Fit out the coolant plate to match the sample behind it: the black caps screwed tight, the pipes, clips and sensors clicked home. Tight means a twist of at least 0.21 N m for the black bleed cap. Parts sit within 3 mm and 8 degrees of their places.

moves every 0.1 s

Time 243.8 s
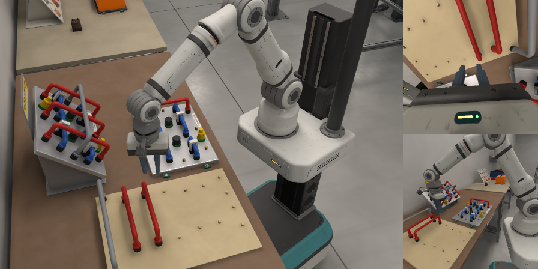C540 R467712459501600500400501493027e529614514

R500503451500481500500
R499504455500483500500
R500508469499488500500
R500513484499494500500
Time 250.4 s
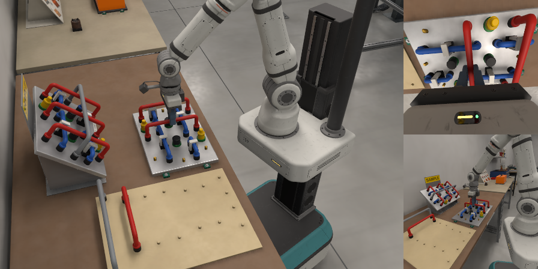C540 R476723533500600499468501595013e543602545

R500511500
hold
hold
R500504500
R500498500
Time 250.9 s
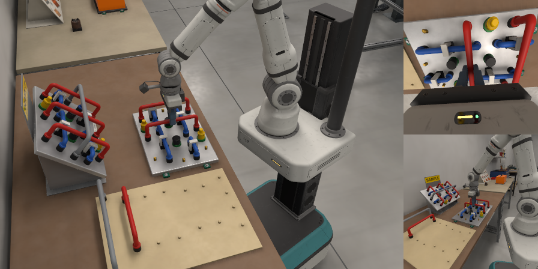C540 R476723533500600499468501595013e543602545

R500496500
hold
hold
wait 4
R500498500500500500511
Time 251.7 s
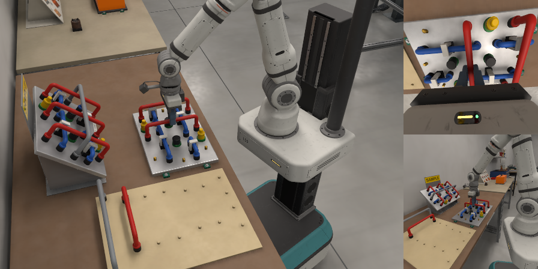C540 R476723533500600499468501595013e543602545

R500500500
hold
hold
hold
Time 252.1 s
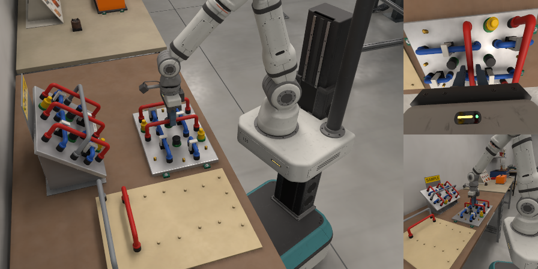C540 R476723533500600499468501595024e543602545

hold
hold
R500492500
R500482499
R499471496500499500500
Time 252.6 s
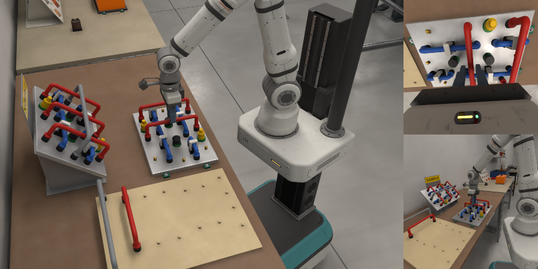C540 R476719532500600499468501595024e545601546

R498468491500496500500
R495475478500490500500
R491487466500485500500
R489496459500481500500
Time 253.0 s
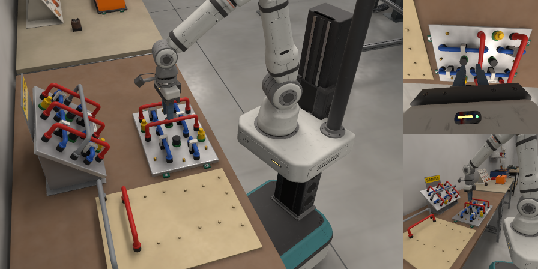C540 R474710522500600499453501589024e549600544

R489500458500480500503
R490501458500481500500
R490502458500481500500
R489502458500481500500
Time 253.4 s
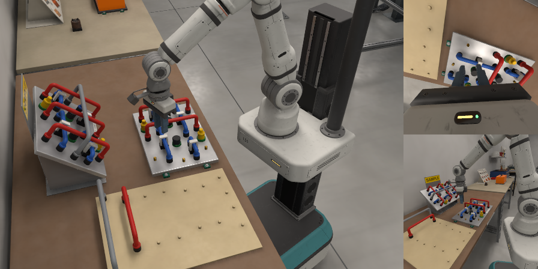C540 R470710505500600500431500572027e542603538

R490502459499480500500
R490502458499480500500
R490502458500481500500
R489501458500481500500
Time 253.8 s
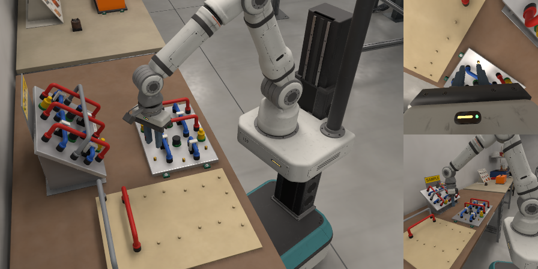C540 R466711488501600500413501550027e535606530

R489501458500481500500
R489501459499481500500
R490502459499481500500
R490502458499480500500
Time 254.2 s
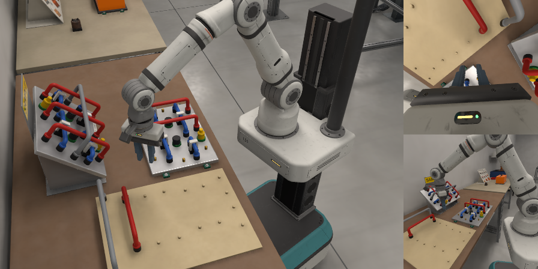C540 R462712471501600500403501524027e529612521

R490502458500481500500
R490502458500481500500
R490502459500481500500
R490501459499481500500
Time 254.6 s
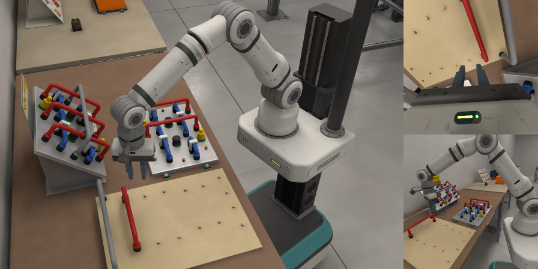C540 R458712453501600500400501497027e523619510

R489501459499481500500
R490502460500481500500
R491504463500483500500
R494509474499488500500
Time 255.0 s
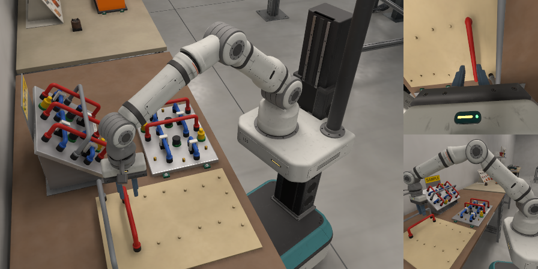C540 R454713437502600501404502472027e517629500

R496513486499494501500
R498514496
R500511499500499500500
R501506500
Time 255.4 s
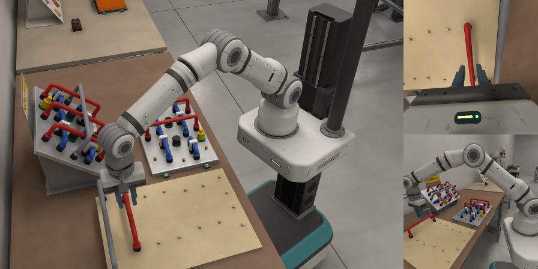C540 R453719435502600500405502468027e516633497

R500502500
hold
hold
R500507501
R500514500
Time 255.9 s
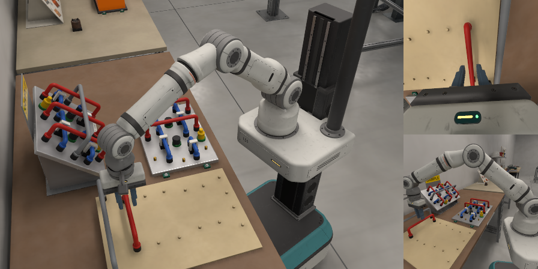C540 R453720435501600500405501468027e515633497

R500517500
R500513500
R500507500
hold
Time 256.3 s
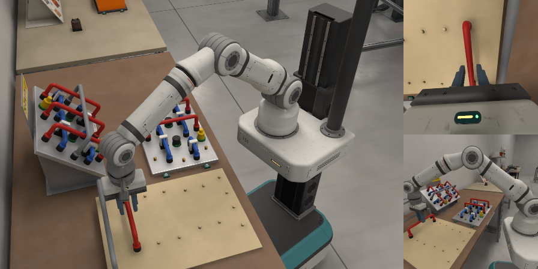C540 R453725435501600500405501468027e514635496

hold
R501500501500500500474
hold
hold
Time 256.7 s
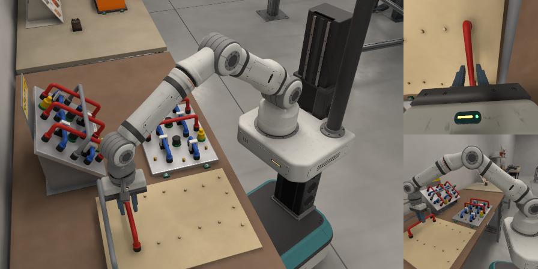C540 R453725435502600500405502468021e514635496

hold
hold
hold
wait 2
R500491500
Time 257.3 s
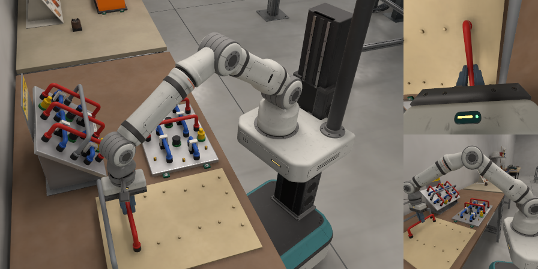C540 R453725435502600500405502468013e514635496

R500484501
R504480507500505500500
R507483515500510500500
R511487524500515500500
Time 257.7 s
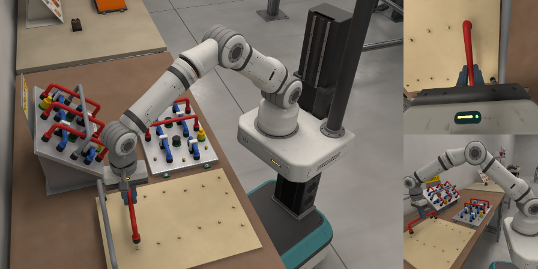C540 R455718439501600500403501477013e517630499

R513491529500517500500
R514493531500519500500
R514493531500519500500
R514493531500519500500
